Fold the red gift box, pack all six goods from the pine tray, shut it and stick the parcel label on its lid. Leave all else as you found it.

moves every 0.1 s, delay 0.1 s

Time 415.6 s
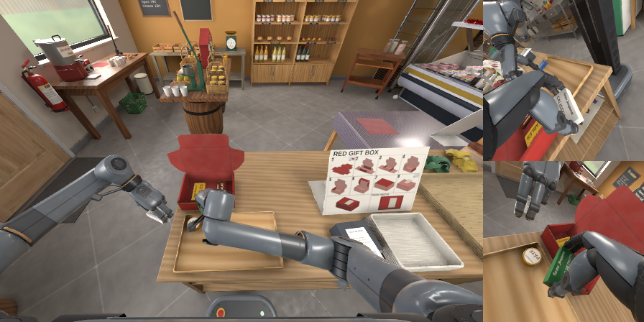C546 R463646326499600502447498585084t517498624i528599624m506599625r486543556e563615275 L416646322500600500408500540074t517498624i528407625m506407625r486457556e376583253 E500546

R495499535500516500500
R495502536500516500500
R495504537501516500500
R494504537501516500500
R494505535501516500500
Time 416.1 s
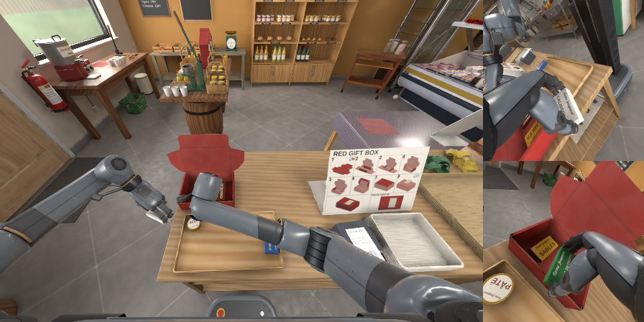C546 R460647346500600501476499597084t517498624i528599624m506599625r486543556e549612280 L416646321500600500408500540074t517498624i528407625m506407625r486457556e376583253 E500546

R495509533501515500500e476487511
R496514529501512500500e481484514
R497522520501507501500e490485514
R498529510501503501500e497488511
R500527503e499494506
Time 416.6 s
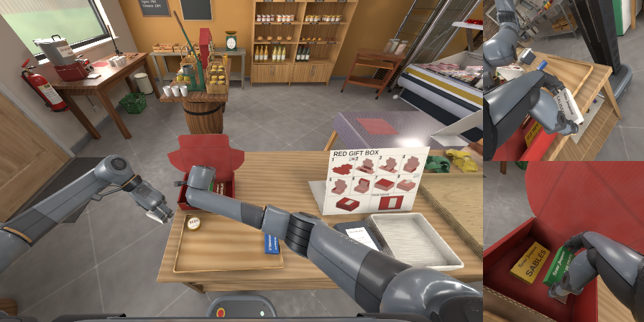C546 R458656361500600501497499600084t517498624i528599624m506599625r486543556e537605287 L416646321500600500408500540074t517498624i528407625m506407625r486457556e377583253 E500546

R501520500e500498503
R501511499e501499502
hold
hold
hold
R501503500
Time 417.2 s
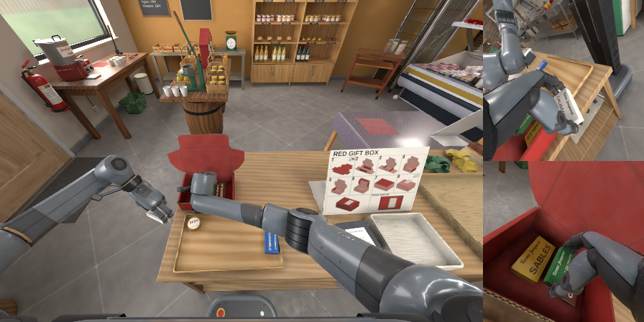C546 R457663361500600502498498600084t517498624i528599624m506599625r486543556e536603289 L416646321500600500408500540074t517498624i528407625m506407625r486457556e376583253 E500546

R501506499
R500509499
R499512500e497498501
R500512500e498496503
R500510500e498497503
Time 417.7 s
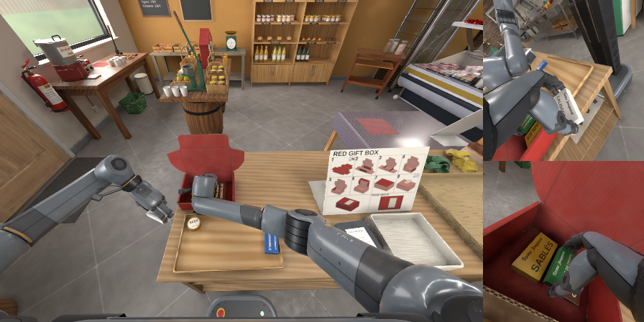C546 R458667361500600502498498600084t517498624i528599624m506599625r486543556e535603288 L416646322500600500408500540074t517498624i528407625m506407625r486457556e376583253 E500546

R500507500e498497503
R500505500e499497503
Re500498502
hold
Rt501534499i499481502m500483500
